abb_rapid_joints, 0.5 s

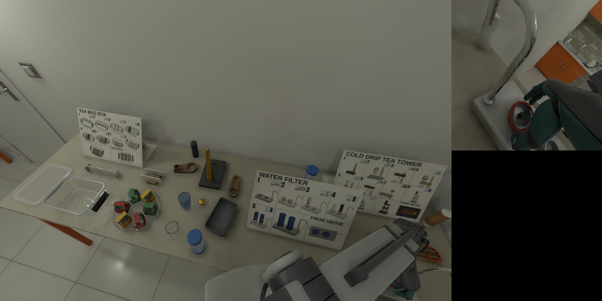R joints 68 70 50 -34 -87 119, 124 -476 56, 0 0 -100, -100 1 0, 66, tips 15 7 122, 24 88 123, 6 88 123, -9 31 78, -18 32 70. Torso joints 715. Base. Head -2 48. Camera 31 167 914, 67 -2 -74, -4 -100 0
MoveAbsJ [68.0,70.3,49.6,-33.9,-87.0,119.2], vmax, fine, tool0;
g_MoveTo 65.7;
Set_thumb [15.1,6.9,122.0];
Set_index [24.2,87.5,122.5];
Set_middle [6.0,87.5,122.8];
Set_ring [-8.9,31.4,77.9];
Set_little [-18.3,32.4,70.0];
Set_torso [715.2];
Set_base [0.0,0.0,0.0];
Set_head [-2.0,47.9];

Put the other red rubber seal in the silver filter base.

MoveAbsJ [65.6,72.3,54.0,-33.1,-89.9,119.9], vmax, fine, tool0;
g_MoveTo 66.1;
Set_thumb [15.1,6.6,122.0];
Set_index [24.2,87.7,122.5];
Set_middle [6.0,87.8,122.8];
Set_ring [-9.0,31.2,77.5];
Set_little [-18.5,32.5,70.1];
Set_base [0.2,0.0,0.0];
